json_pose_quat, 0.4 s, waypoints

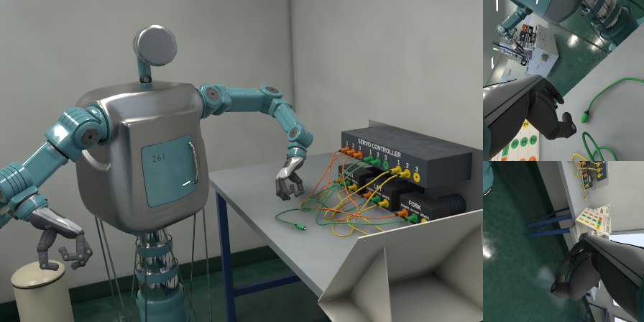R 371 -498 187, 38 -34 -86, 50 86 -12, 12, tips 17 28 107, 18 66 108, 6 44 74. L 382 299 94, 39 -7 -92, 18 98 0, 13, tips 17 -26 106, 18 -64 107, 7 -44 74. Base. Camera 1282 -916 653, -65 71 -26, 75 66 -7
{"right": {"position": [0.371, -0.498, 0.187], "rotation": [0.235, 0.236, 0.935, -0.125], "gripper": 0.012, "thumb": [0.017, 0.028, 0.107], "index": [0.018, 0.066, 0.108], "middle": [0.006, 0.044, 0.074]}, "left": {"position": [0.382, 0.299, 0.094], "rotation": [0.202, 0.086, 0.975, -0.018], "gripper": 0.013, "thumb": [0.017, -0.026, 0.106], "index": [0.018, -0.064, 0.107], "middle": [0.007, -0.044, 0.074]}, "base": [0.000, 0.000, 0.000]}

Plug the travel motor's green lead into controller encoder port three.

{"right": {"position": [0.372, -0.498, 0.186], "thumb": [0.017, 0.027, 0.106]}, "left": {"position": [0.421, 0.286, 0.059], "rotation": [0.258, 0.001, 0.966, -0.001], "thumb": [0.017, -0.028, 0.105], "index": [0.018, -0.066, 0.107], "middle": [0.007, -0.044, 0.073]}}
